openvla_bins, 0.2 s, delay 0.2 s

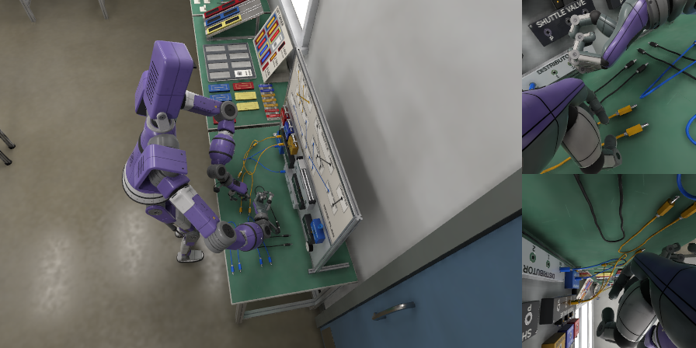R 40 80 1634, 40 -91 13, -49 -9 87, 6, tips 18 32 106, 18 62 107, 6 44 74, -10 41 66. L -109 134 1707, -5 68 73, -100 -2 -5, 9, tips 18 -30 107, 18 -64 108, 7 -43 74, -10 -40 66. Base. Camera 1576, 8 -52 -85

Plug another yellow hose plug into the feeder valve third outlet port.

128 128 128 128 128 128 18 128 128 128 128 128 128 128 128 128 128 128 128 129 134 128 127 129 129 23 128 128 128 128 128 128 128 128 128 128 128 128 128 128 128
